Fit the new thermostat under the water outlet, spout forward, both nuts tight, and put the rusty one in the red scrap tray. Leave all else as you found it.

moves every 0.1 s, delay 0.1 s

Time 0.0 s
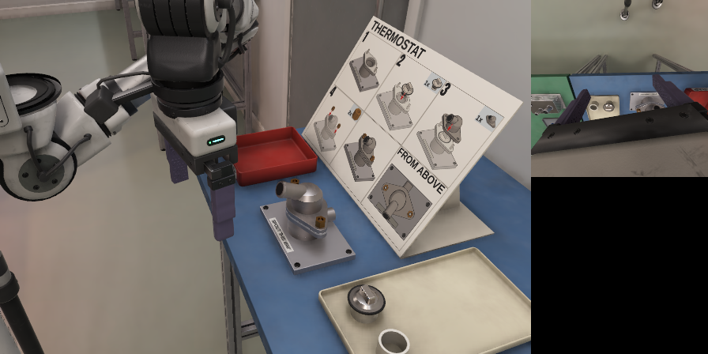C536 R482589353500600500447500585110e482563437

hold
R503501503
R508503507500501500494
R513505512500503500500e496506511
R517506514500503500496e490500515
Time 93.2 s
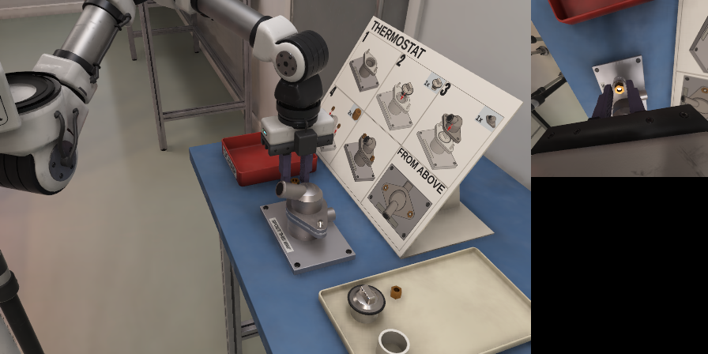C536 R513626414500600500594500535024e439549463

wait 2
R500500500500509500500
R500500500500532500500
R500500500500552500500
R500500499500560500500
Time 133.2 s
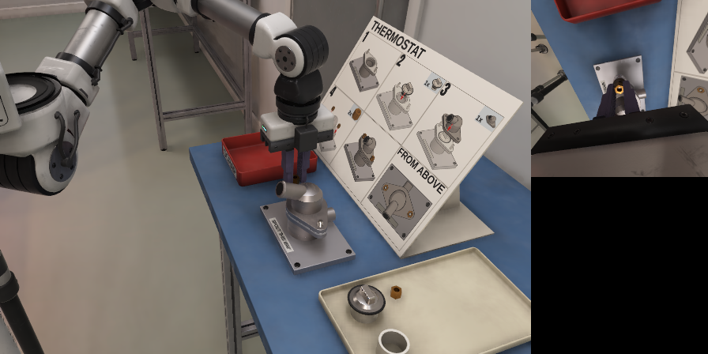C536 R513624414501600501593499537014e440552465

Re502508504
hold
hold
hold
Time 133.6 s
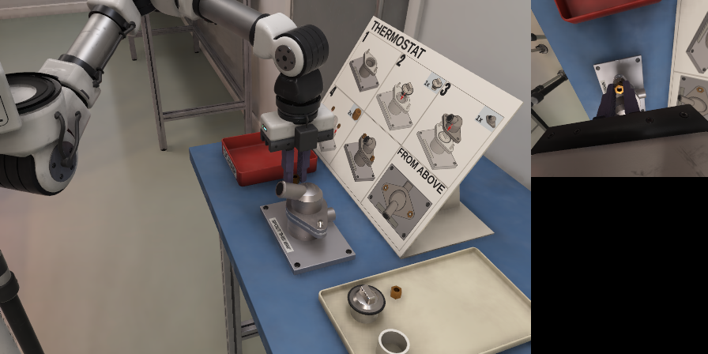C536 R513624414501600501593499537014e440555467

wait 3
R500492500500500500490e500506504
R500485500e502513507
R500482500e504515507
R500484500e505514505
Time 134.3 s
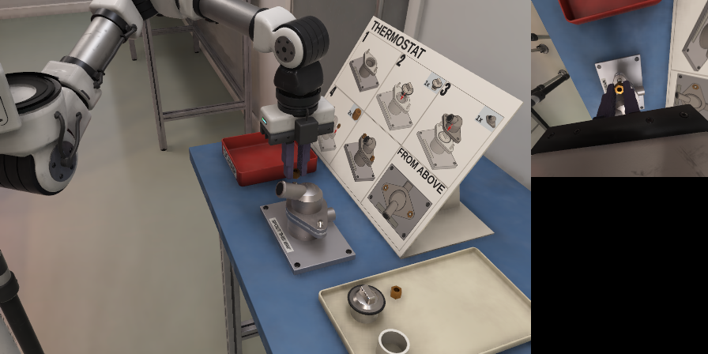C536 R513620414501600501593499537014e441557468

R501487499500501500500e505508502
R502491497500503500500
R504493495500506500500
R506494493500509501500
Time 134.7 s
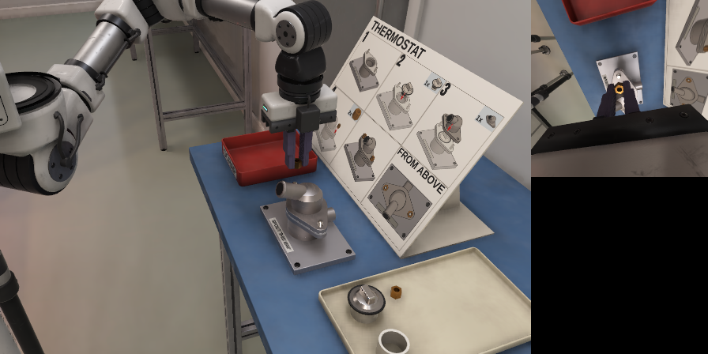C536 R514614413501600501594499533014e443561469

R508494490500513501500
R510494488500515500500
R511495487500517500500
R512497486500518500500
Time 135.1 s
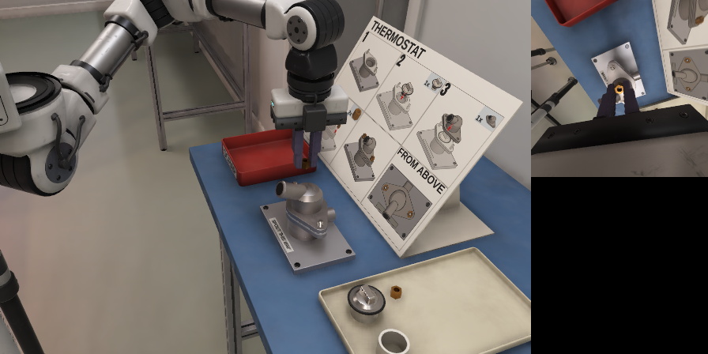C536 R517612409500600501599500516014e448561467

R511499486500518500500
R510500486500516500500
R510500487499516500500
R510501487499516500500
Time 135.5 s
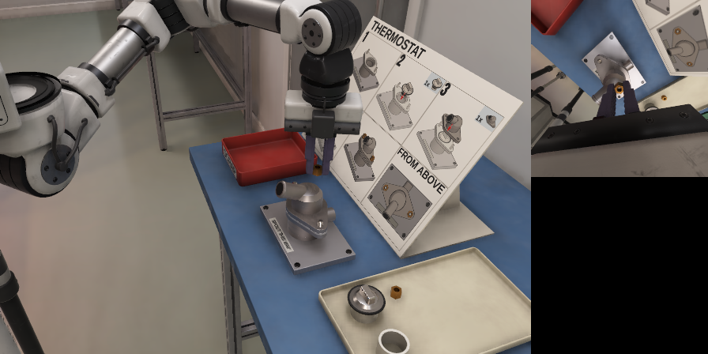C536 R522611402500600500599500487014e457563463

R510501486500517500500e517508492
R510501485500517499500e518508491
R510502485500517499500
R510502485500518500500
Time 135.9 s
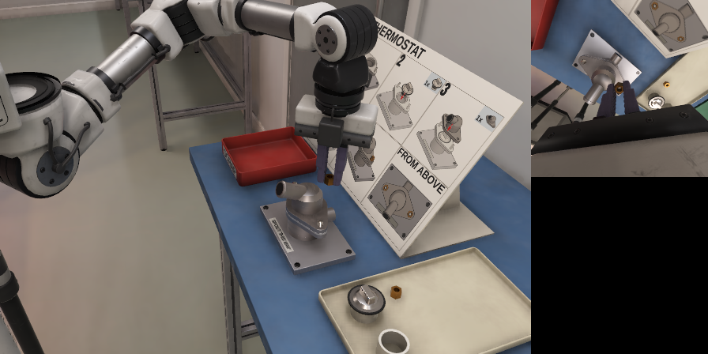C536 R527612396500600500593500463014e464566460

R510503484500518500500
R511503484500518500500
R511503484500518500500
R511503483500518500500
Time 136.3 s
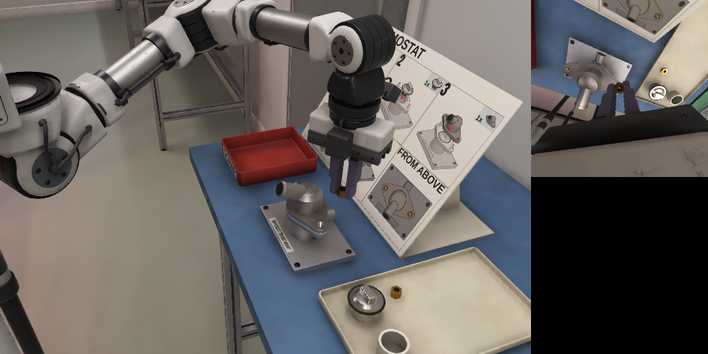C536 R531613390500600500582500442014e469568456

R511504483500518499500
R511504484500519499500e513502487
R511504484500519500500e513502486
R510504484500519500500e513503486
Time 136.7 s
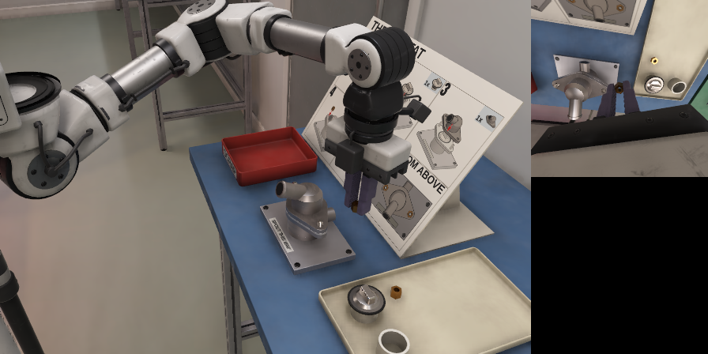C536 R535615383500600500563500422014e476570451

R510505484500518500500
R510505485500518500500
R511505485500518500500
R511505485500518499500
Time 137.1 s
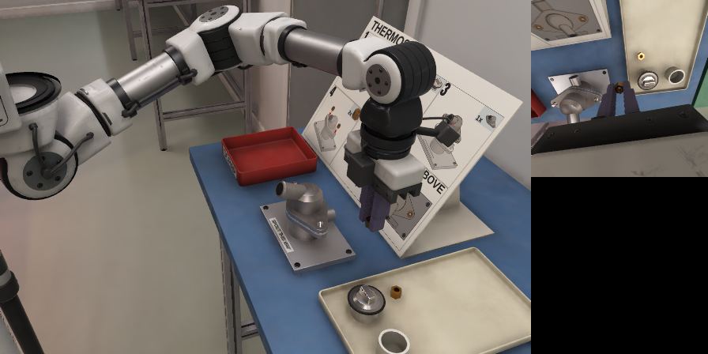C536 R540617377500600500540501408014e481572445

R510505485499518499500
R509505486499518500500
R509506487500517500500
R508506487500517500500
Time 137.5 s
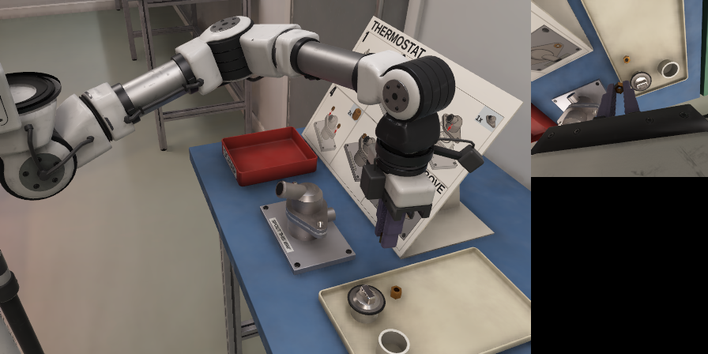C536 R545619370500600500511500401014e487575438

R508507487500517500500
R508508488500517500500
R507510489500516499500
R506511489500515499500
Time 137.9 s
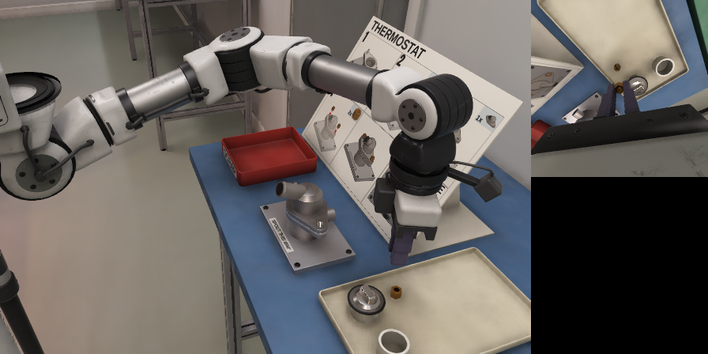C536 R548623365500600500486500401014e491577433

R506512490500515500500
R506513490500514500500
R506513491500514500500
R506513491500513500500
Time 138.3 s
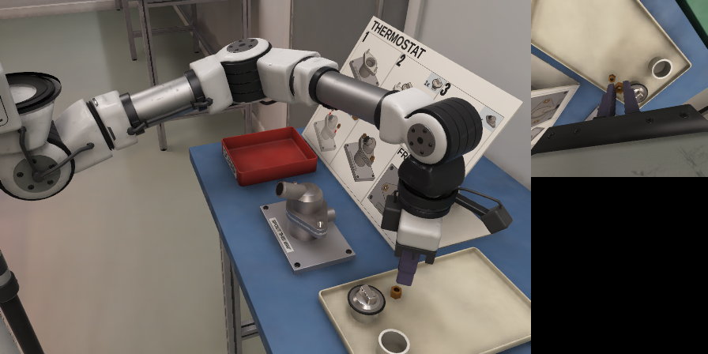C536 R550627361500600500468500405014e493580431

R505513492500512500500
R505513492500512500500
R504512493500511500500
R504511493500510500500
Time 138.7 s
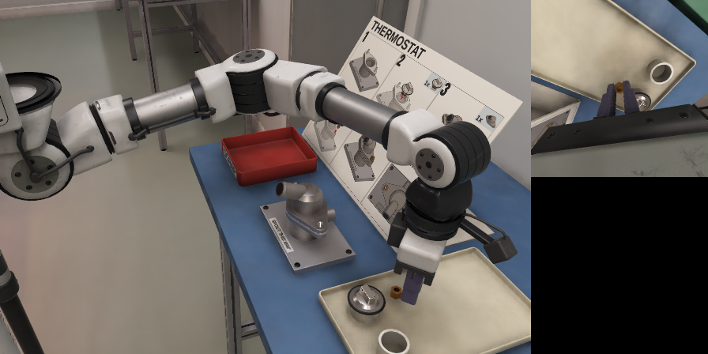C536 R553634357500600500450500414014e495584426

R504510494500510499500
R503510495500509500500
R503509496499508500500
R503507496499507500500
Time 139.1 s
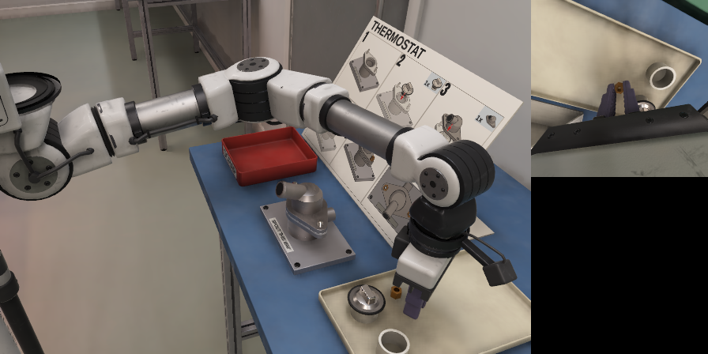C536 R554637355500600500440500420014e496586425

R501504497
R500502499
hold
hold
hold
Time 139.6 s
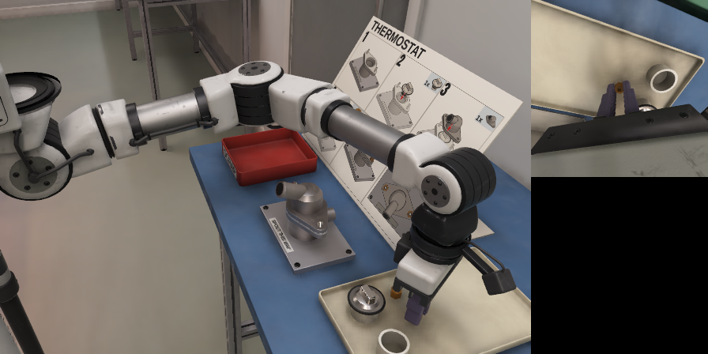C536 R555639355500600499436500423014e497587424

R500501500
R500503500
R500504500
R500504500
R500503500
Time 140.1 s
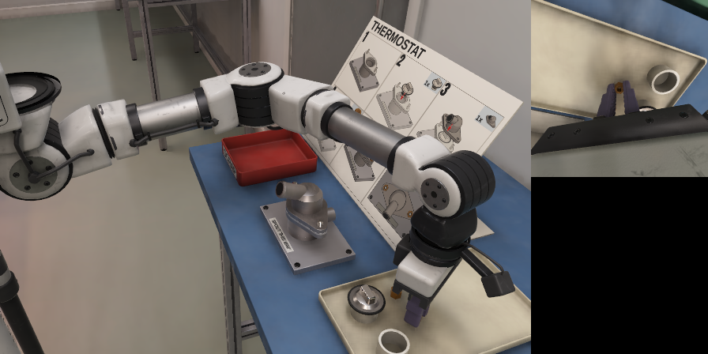C536 R555640355500600500436500423014e497588424

hold
R500501500
R500501500
R500501500
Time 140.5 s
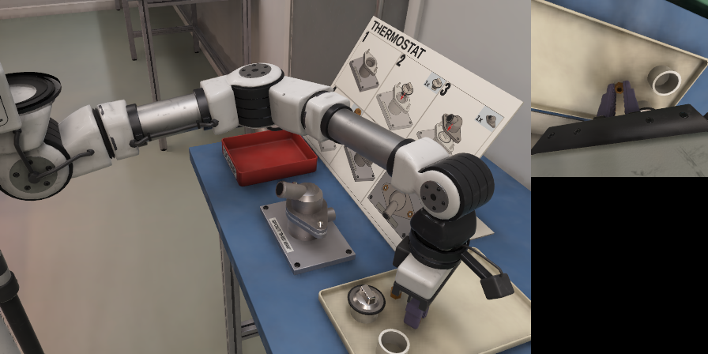C536 R555641355500600500436500423014e497588424

R500501500
hold
R500501500
R500501500
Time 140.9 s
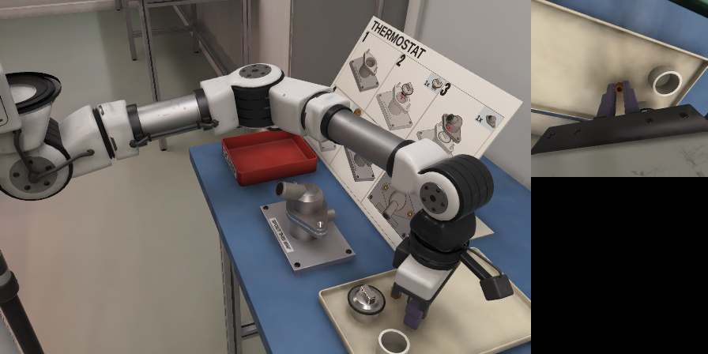C536 R555641355500600499436500423014e497588424

R500501500
R500501499
hold
R500502500
R500500500
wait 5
R500500500500500500514
R500500500500500500510
hold
hold
hold
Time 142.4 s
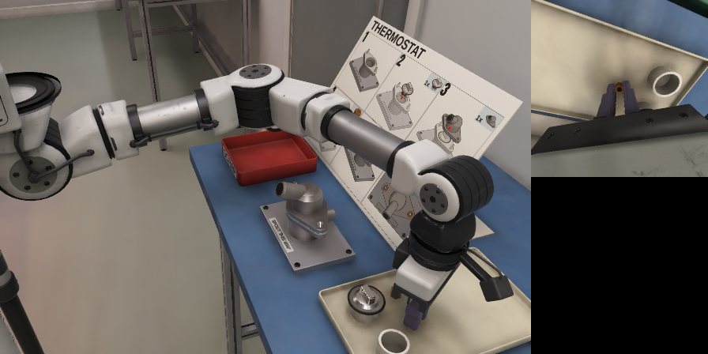C536 R555642354500600499436500423014e497588424

hold
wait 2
R500495500
R500489500
R500485500
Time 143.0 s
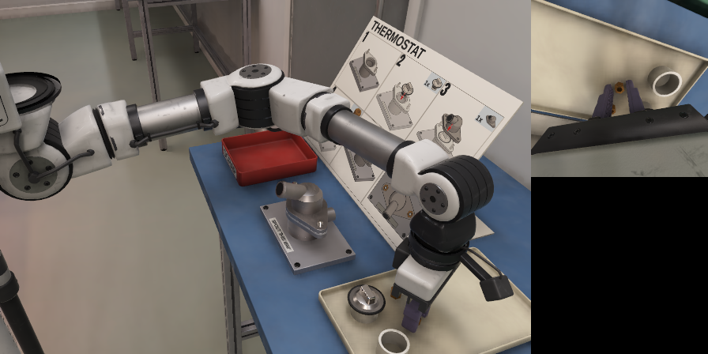C536 R555641354500600499436500423024e497588424

R500485500501500500500
R500487500
R500488500500501500500
R500489501
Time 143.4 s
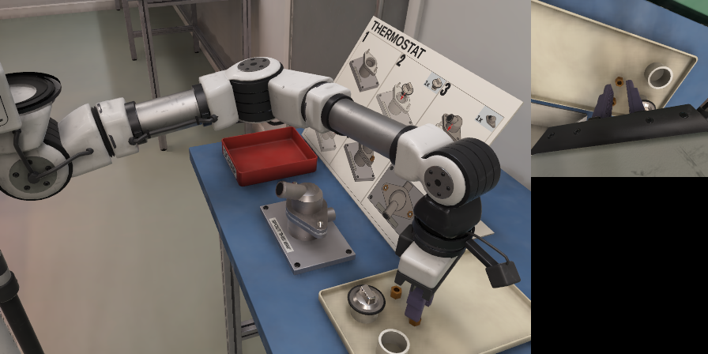C536 R555635354500600500436500423024e497585423

R499489502500502500500
R498489502500504500500
R498489503500505500503
R498489505500506500500
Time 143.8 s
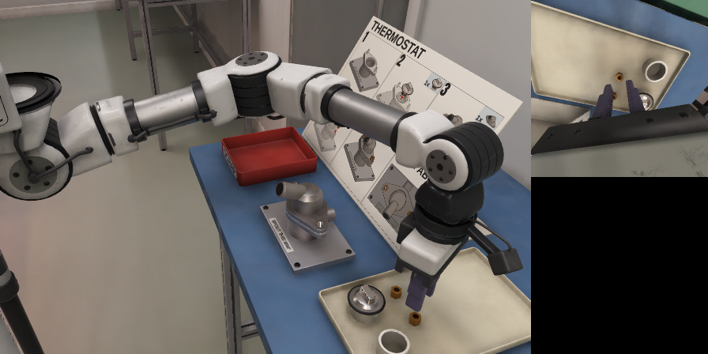C536 R554630355500600500433500426024e496583423

R497490506500508500504
R495490507500510500500
R495490508500511500507
R494490508500513500500
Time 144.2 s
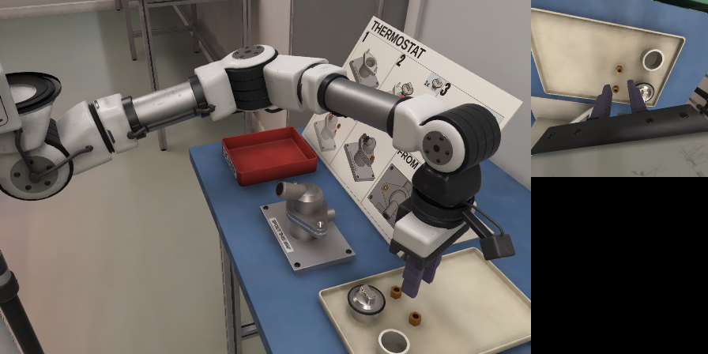C536 R553626357500600500425500434028e495581426

R494490509500514500500
R493490511500516500500
R492491512500517501505
R492492514501518501500
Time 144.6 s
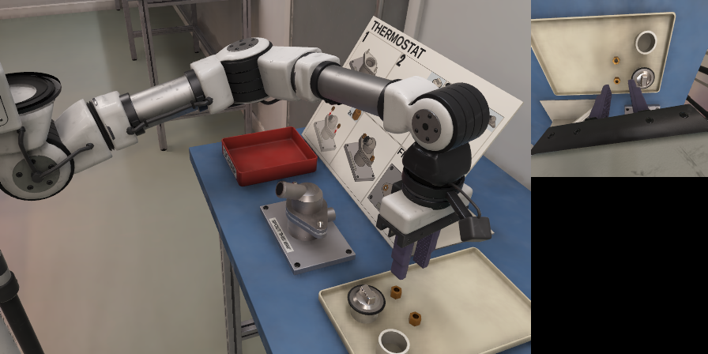C536 R550621361500600500413500451031e493579430

R491492513500518500503
R491492513500519500500e490490514
R490493514500519500503e489487514
R490494514500519500500e491493513
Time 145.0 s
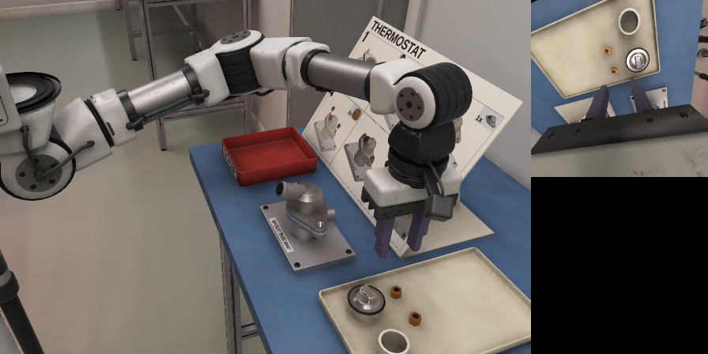C536 R546618367500600500403500476039e490577435

R490495513500518500503e492499513
R491496513500518501500
R492495513500517501500
R491496513500516500500
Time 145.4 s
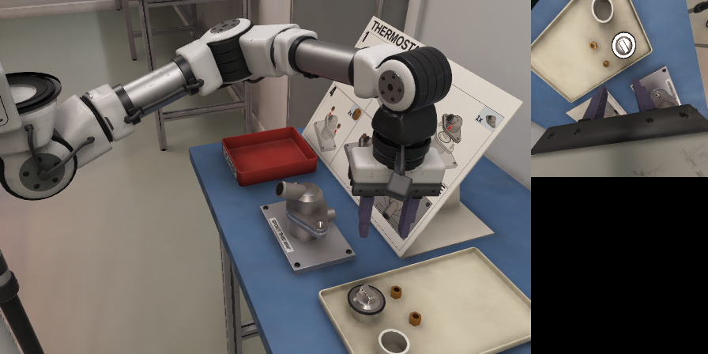C536 R542616372500600500400500503045e486575441

R491496513500515500505
R491496513500514500500e489493512
R491496513500514500503e487487511
R490497513500515500500e488490511
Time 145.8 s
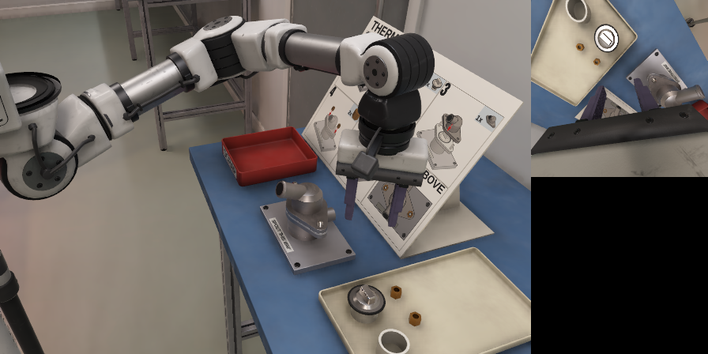C536 R538614378500600500403500525050e482575446

R490497513500515501503
R490497513500514501500
R489497513500514500503
R489498512500514500500
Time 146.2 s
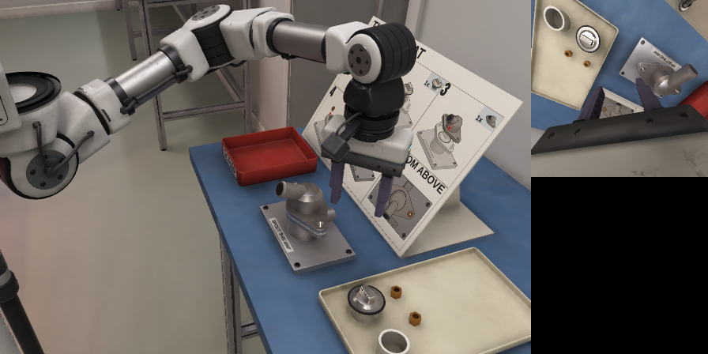C536 R534612383500600500411500545056e477573451

R490498513500514500503
R490498513500513500500e488495510
R490498512501513500500e485488509
R490498511501513500500e487491508
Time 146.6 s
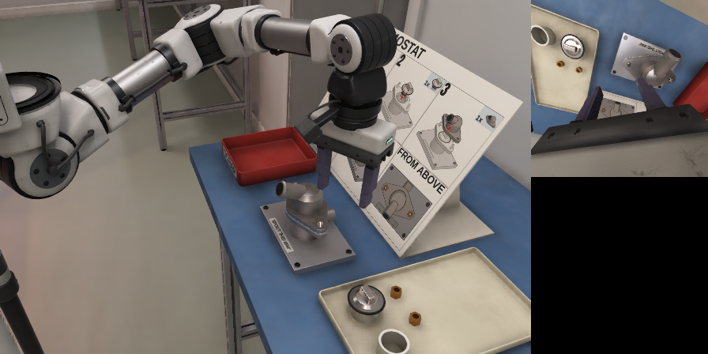C536 R529612389500600500422500563062e472573456

R491499511500512501503
R491499510500512501500
R491499510500511500500
R491499509500511500500
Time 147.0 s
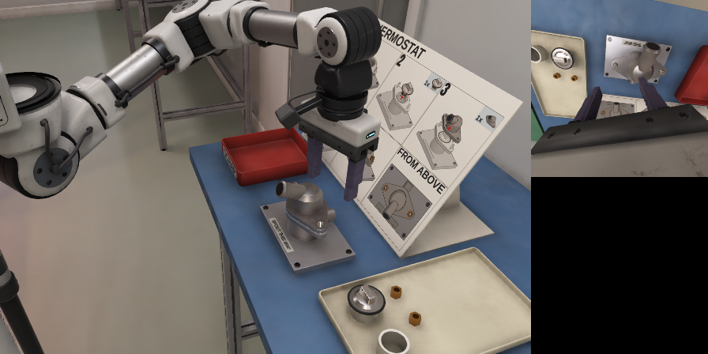C536 R525611393500600500435500576065e467572460

R492499509500511500500
R493499508500510500500e491500507
R493500507500509500500e490496506
R494503507500509500500e490494505
